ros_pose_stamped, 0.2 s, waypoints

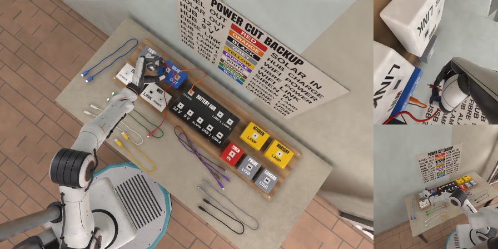R 678 488 117, 95 -18 -27, 19 98 1, 0, tips 24 53 155, 26 78 157, 9 64 89, -14 61 79, -31 59 72. Base. Camera 529 49 1277, 7 13 -99, 86 -51 0
pose: {position: {x: 0.6785, y: 0.4878, z: 0.1166}, orientation: {x: 0.079, y: 0.794, z: -0.052, w: 0.600}}
gripper: {position: 0.0000}
thumb: {thumb_x: 0.0240, thumb_y: 0.0526, thumb_z: 0.1551}
index: {index_x: 0.0261, index_y: 0.0778, index_z: 0.1573}
middle: {middle_x: 0.0094, middle_y: 0.0638, middle_z: 0.0892}
ring: {ring_x: -0.0142, ring_y: 0.0612, ring_z: 0.0793}
little: {little_x: -0.0309, little_y: 0.0593, little_z: 0.0718}
base: {forward: 0.0000, left: 0.0000, turn_left: 0.000}

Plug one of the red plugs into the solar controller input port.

pose: {position: {x: 0.6785, y: 0.4878, z: 0.1086}, orientation: {x: 0.079, y: 0.796, z: -0.051, w: 0.598}}
thumb: {thumb_x: 0.0245, thumb_y: 0.0633, thumb_z: 0.1494}
index: {index_x: 0.0276, index_y: 0.0685, index_z: 0.1514}
middle: {middle_x: 0.0094, middle_y: 0.0639, middle_z: 0.0892}
ring: {ring_x: -0.0144, ring_y: 0.0617, ring_z: 0.0790}
little: {little_x: -0.0303, little_y: 0.0593, little_z: 0.0718}
